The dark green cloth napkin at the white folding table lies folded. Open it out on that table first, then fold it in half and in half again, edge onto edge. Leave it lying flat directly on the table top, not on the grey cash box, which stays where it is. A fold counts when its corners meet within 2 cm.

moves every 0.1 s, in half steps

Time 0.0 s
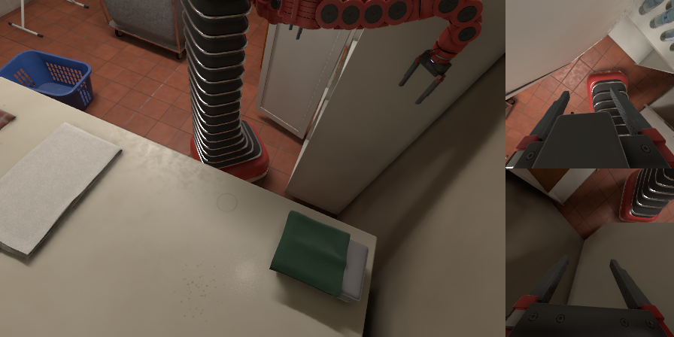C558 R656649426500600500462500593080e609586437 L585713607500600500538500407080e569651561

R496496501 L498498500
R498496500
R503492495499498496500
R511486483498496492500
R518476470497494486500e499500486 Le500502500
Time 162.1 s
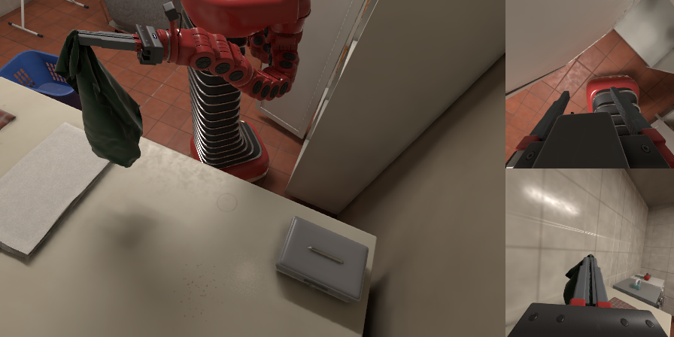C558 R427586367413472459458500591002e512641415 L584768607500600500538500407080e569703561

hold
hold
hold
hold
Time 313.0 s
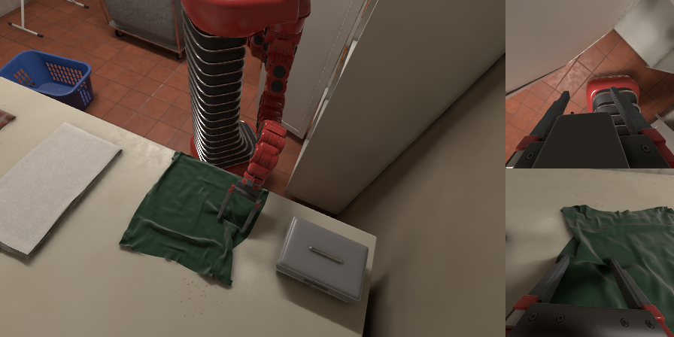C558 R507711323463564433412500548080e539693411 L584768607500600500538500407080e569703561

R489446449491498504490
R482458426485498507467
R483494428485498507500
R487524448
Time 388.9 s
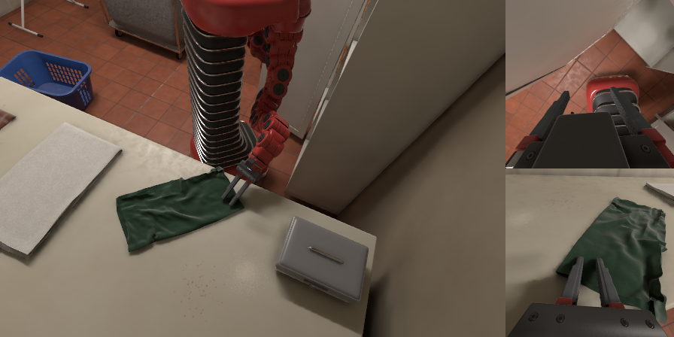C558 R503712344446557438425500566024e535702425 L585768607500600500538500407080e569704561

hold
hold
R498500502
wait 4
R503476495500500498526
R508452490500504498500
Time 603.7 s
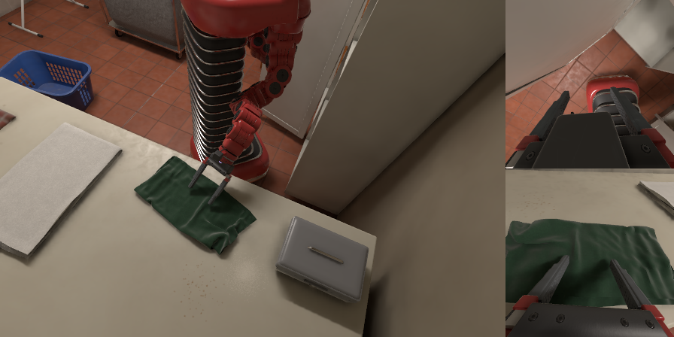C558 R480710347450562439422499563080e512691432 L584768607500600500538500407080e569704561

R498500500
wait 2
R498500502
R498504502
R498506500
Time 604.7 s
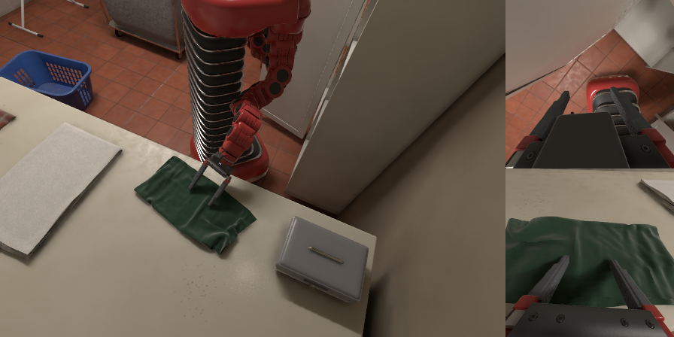C558 R480712347450562439422500563080e513692432 L584768607500600500538500407080e569704561

R498508502
R496508503
R498498500
hold
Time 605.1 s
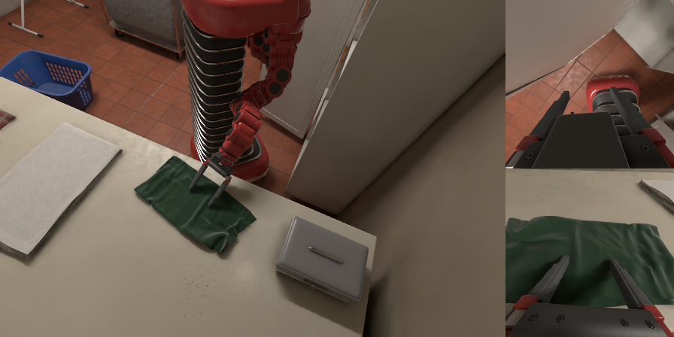C558 R480712347450561439422500563080e513693433 L584768607500600500538500407080e569704561

R498498500
hold
hold
hold
R498500502
R498502502
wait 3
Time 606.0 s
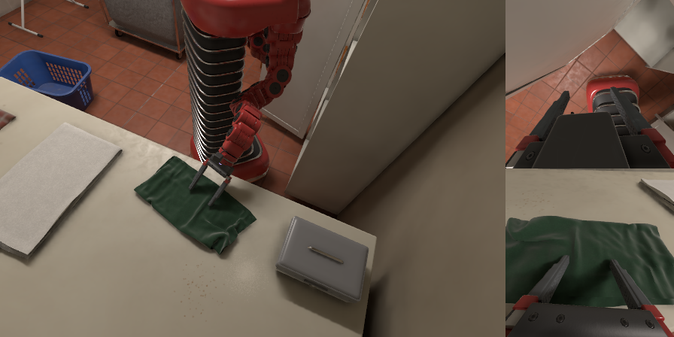C558 R480712347450561439422500563080e513693433 L584768607500600500538500407080e569704561

R503502516e493510508 Le500500500
R509502531
R513502542
R518502545
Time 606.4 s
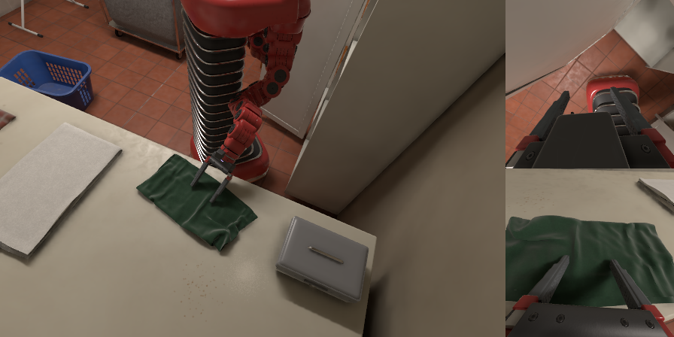C558 R481712351450561439422500563080e511694435 L584768607500600500538500407080e569704561

R518502549
R518502549502500498500
R516502548
R515502544
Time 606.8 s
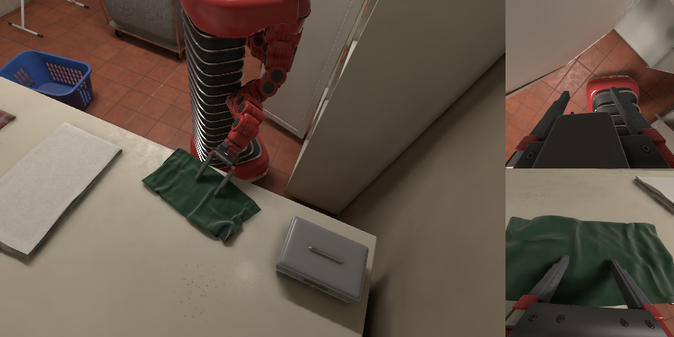C558 R484712358450561439422500563080e508695440 L584768607500600500538500407080e569704561

R511502532
hold
R502502510
R501502504
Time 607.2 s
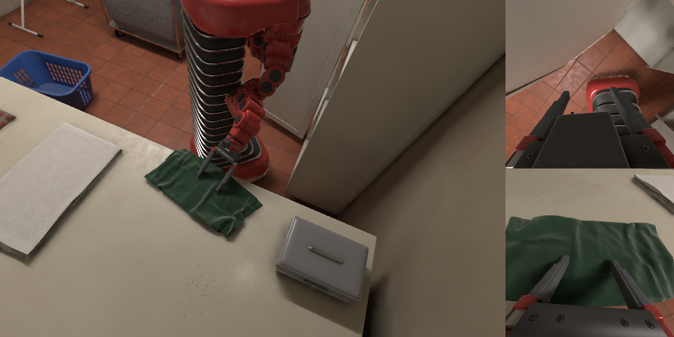C558 R486712361450561439422500563080e507696443 L584768607500600500538500407080e569704561

hold
hold
R504480497
R512458489500498498500
R534446466498492500500
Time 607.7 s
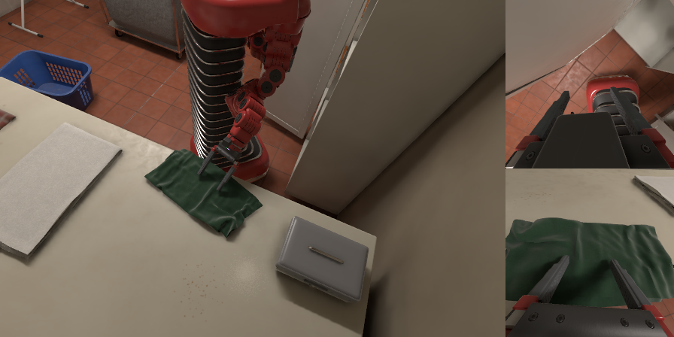C558 R487709361451562439422500563080e507694442 L584768607500600500538500407080e569704561

R558448443496484501500
R578458422496478503500
R588466412495476503500
R592470411495474503500
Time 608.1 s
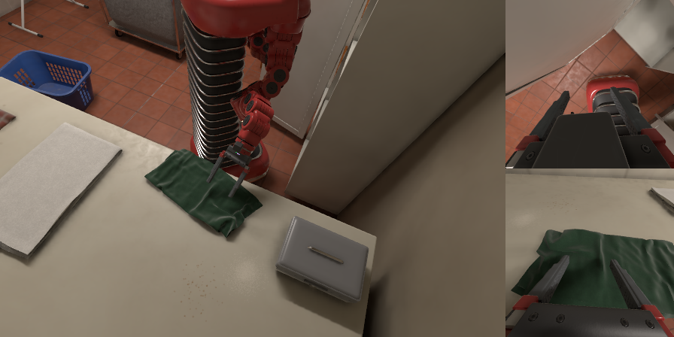C558 R498703349457560433416500554080e513690435 L584768607500600500538500407080e569704561

R590470414495476503500
R580472424495478503500
R567476437495482503500
R544484458
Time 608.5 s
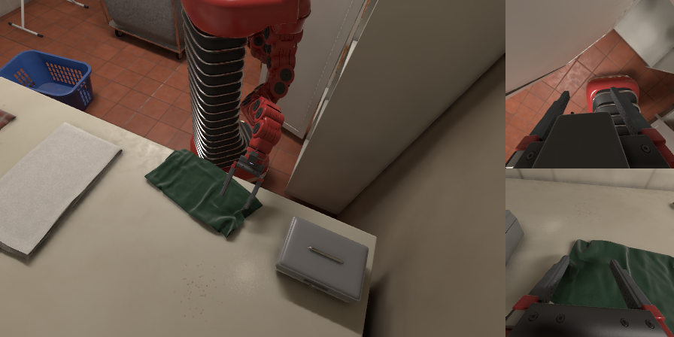C558 R508700338463559428411500545080e523687427 L585768607500600500538500407080e569704561

R526490476496492501500
hold
R502496498
hold
hold
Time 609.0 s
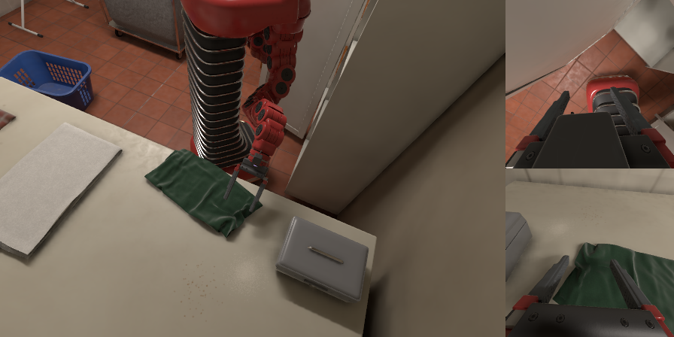C558 R512699335466558426409500542080e525687425 L584768607500600500538500407080e569704561

hold
hold
hold
R496496501
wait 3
R486500493500514500460
R474504485498528498460
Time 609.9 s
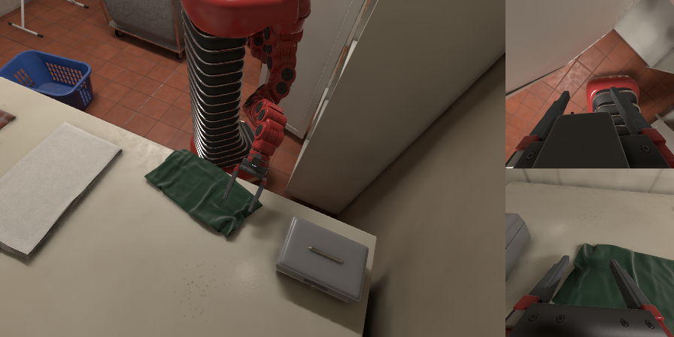C558 R511699335464558427411501545072e526687425 L584768607500600500538500407080e569704561

R465506481498540498460
R463504479496546499460e592494452
R461502482496548501460e603486448
R460506484496550501464e611478444
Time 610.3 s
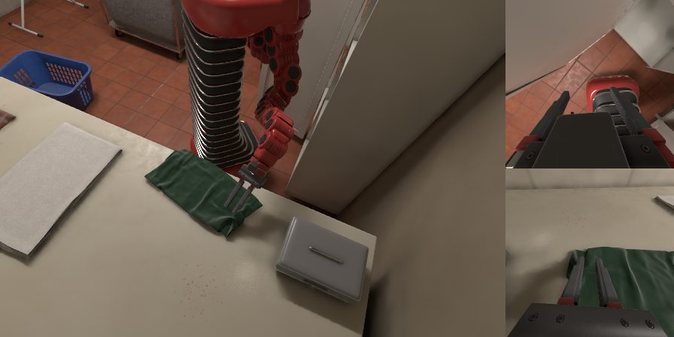C558 R505700331449557436423503564014e537686419 L585768607500600500538500407080e569704561

R464508485498550502500e615466443
R469512488498548502500e611452444
R473518489498544502500e592450442
R481526488498536502500
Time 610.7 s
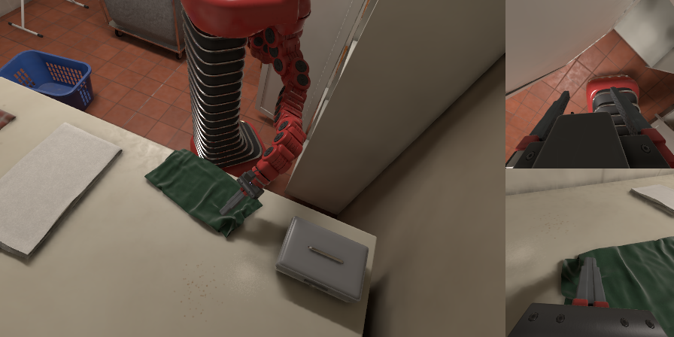C558 R499703329434557451442503581000e553679410 L585768607500600500538500407080e569704561

R486538491500524502500
R492546491
R495538495500506502500
hold
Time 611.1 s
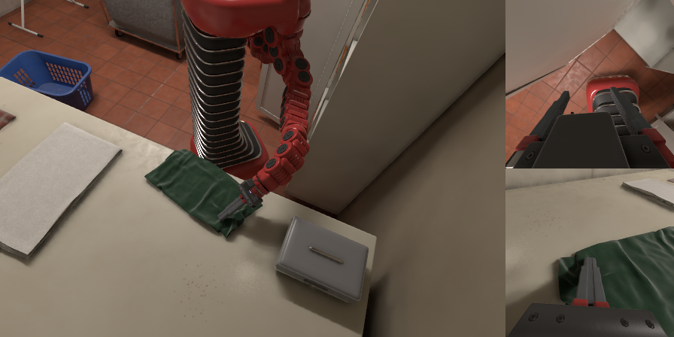C558 R498709327430557456448502586000e558677405 L584768607500600500538500408080e569704561

R498508498
hold
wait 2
R498500502
R498504502
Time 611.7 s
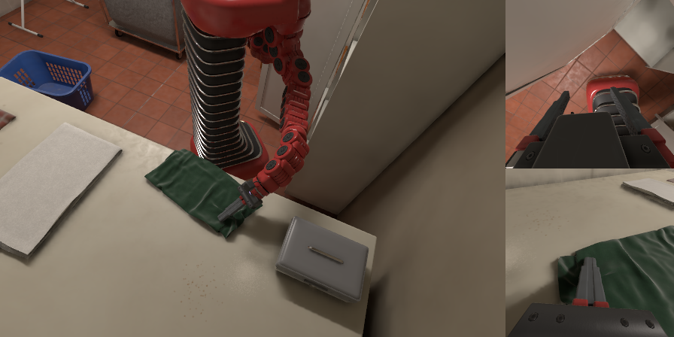C558 R498710327430556456449502586000e558678405 L585768607500600500538500407080e569704561

R498506502
R498508500
R498508500
R496508501
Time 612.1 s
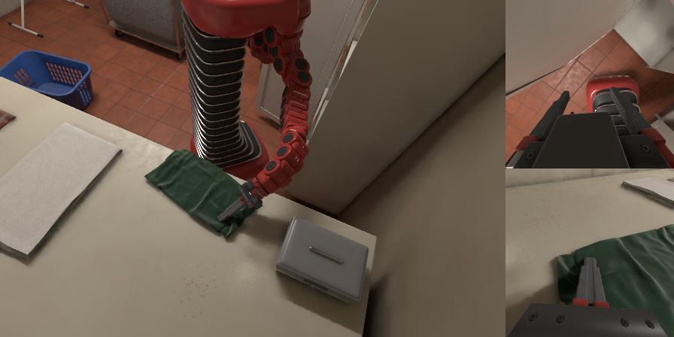C558 R498711327430556456449502586000e558679405 L585768607500600500538500407080e569704561

R496508503
R496508503
R498508502
R498498500
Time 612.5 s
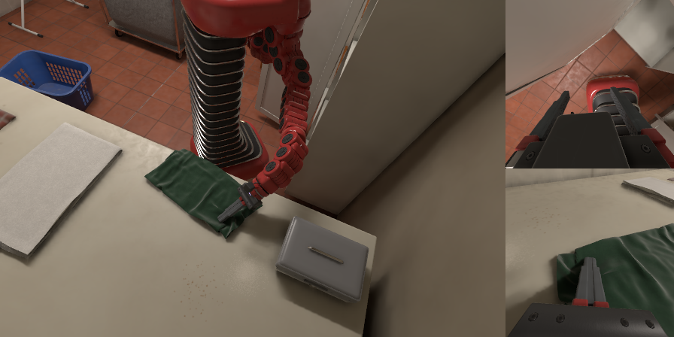C558 R498712327429556456449503586000e558680405 L585768607500600500538500407080e569704561

hold
hold
hold
hold
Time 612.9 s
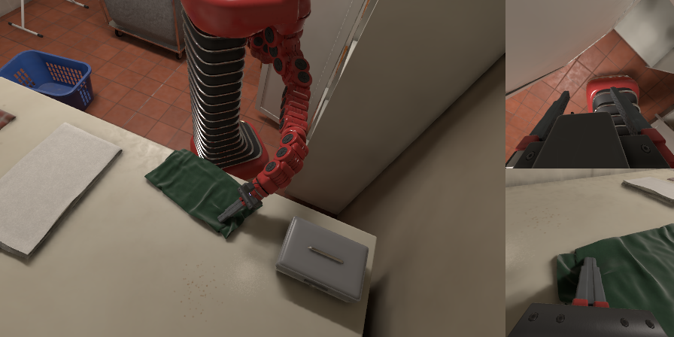C558 R498712327430556456449502586000e558679405 L585768607500600500538500407080e569704561

hold
R498500502
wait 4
R504500491500500498540
R510500480500500498540
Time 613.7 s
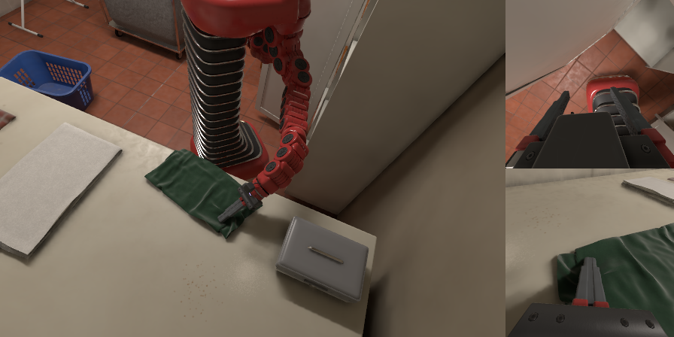C558 R498712327430556456449503586005e558679405 L585768607500600500538500407080e569704561

R515500472500500498540
R516500470500500500540
R515500472500500500540
R513500473500500500538
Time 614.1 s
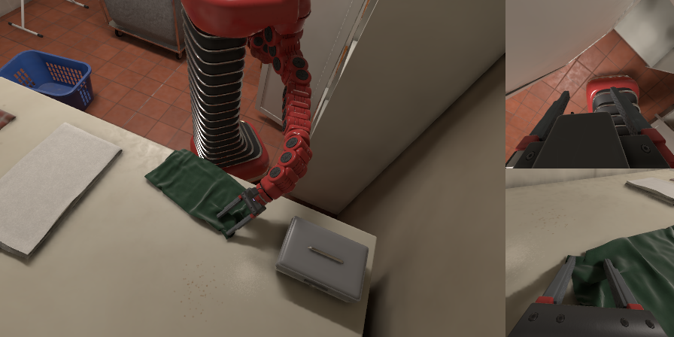C558 R501712322429556456449502586062e559676401 L585768607500600500538500407080e569704561

R511500475
R510500480
hold
hold
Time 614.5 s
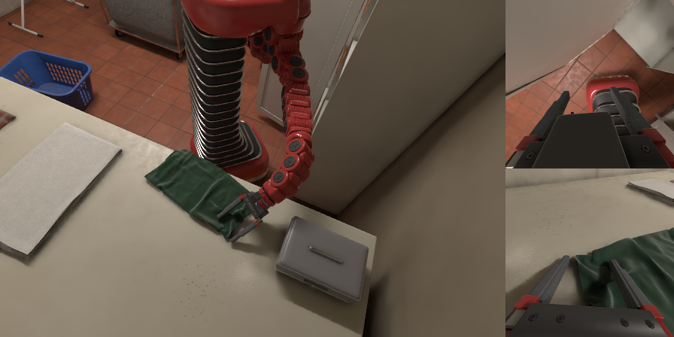C558 R503712319429555457449502586079e560672398 L584768607500600500538500407080e569704561

hold
R499500496
hold
hold
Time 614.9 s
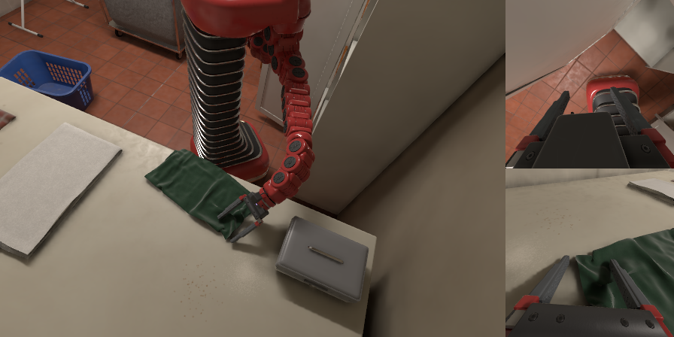C558 R503712319429556457449502586079e559672398 L585768607500600500538500407080e569704561

hold
hold
R501474504500494498500
R504454511502490498500e510490520
R507448523502482500500e509514541
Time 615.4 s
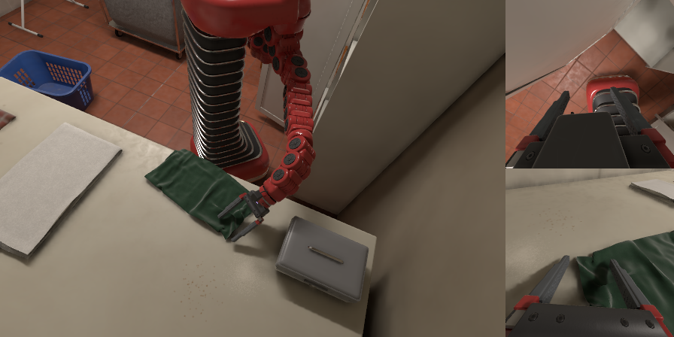C558 R503710319430556456447502585079e560671399 L584768607500600500538500408080e569704561

R511454534502476500500e490548557
R516464539500468500500
R521464543498462500500
R530462545498456502500
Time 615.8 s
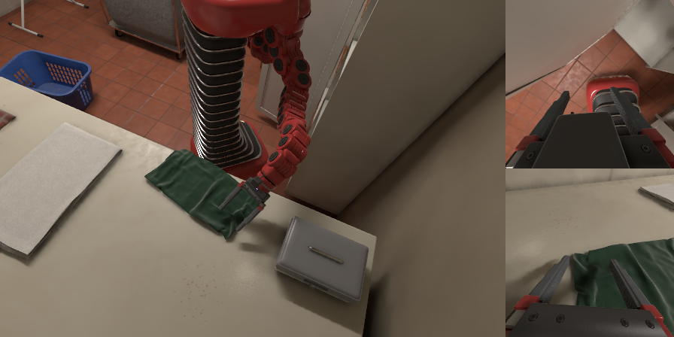C558 R505704326439558445435503576079e556679408 L585768607500600500538500407080e569704561

R535462550498452502500
R542468555503448504500
R539480549505456503500
R528494535
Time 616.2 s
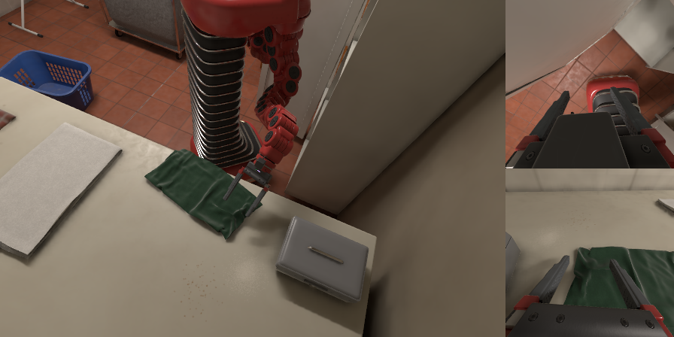C558 R511698333453556432418502558079e538685420 L584768607500600500538500408080e569704561

R516504519504484499500
hold
hold
hold
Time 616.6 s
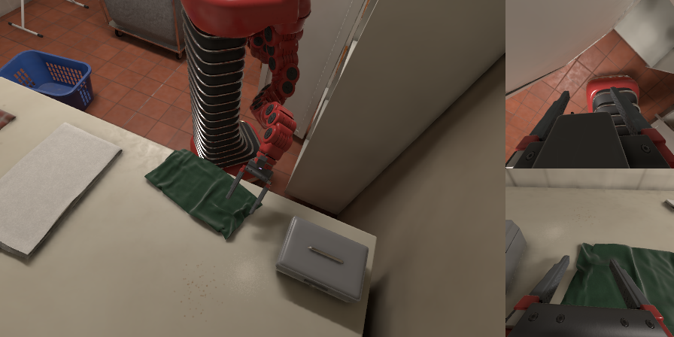C558 R513699335456557430416502554079e533686423 L585768607500600500538500407080e569704561

R494498499500500500460
R484504481500506500460e524504479
R473512459498510502460e549504459
R465524438498516502460e572500446
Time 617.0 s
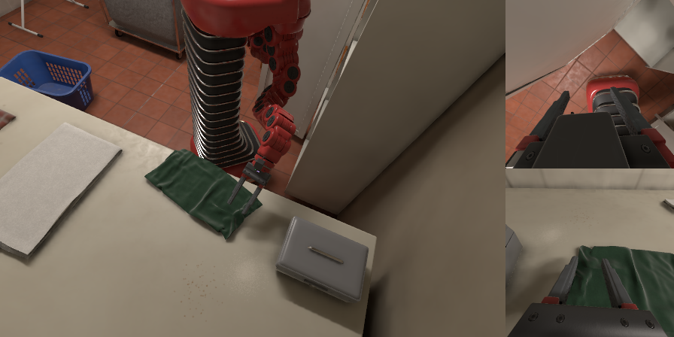C558 R510699331454557431417502556039e536686421 L584768607500600500538500407080e569704561

R463540430499518504468e583496440
R472554447501516504500e566506454
R485562466
R495548487
